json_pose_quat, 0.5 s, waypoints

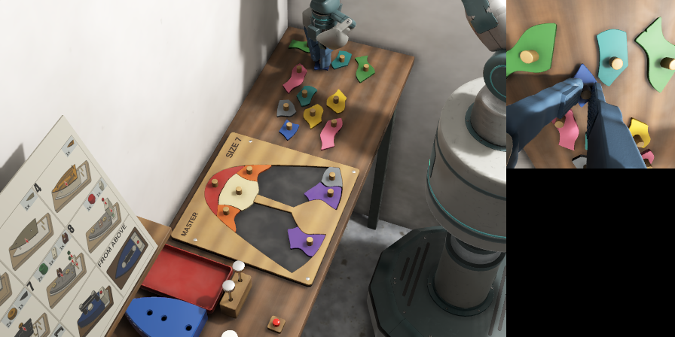R 515 -156 23, -4 3 -100, -90 43 5, 13. Camera 76 1197 1336, 28 -56 -78, -92 -39 -5
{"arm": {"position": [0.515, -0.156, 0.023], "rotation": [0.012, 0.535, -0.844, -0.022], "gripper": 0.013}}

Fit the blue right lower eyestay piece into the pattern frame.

{"arm": {"position": [0.515, -0.145, 0.053], "rotation": [0.014, 0.535, -0.844, -0.024], "gripper": 0.008}}
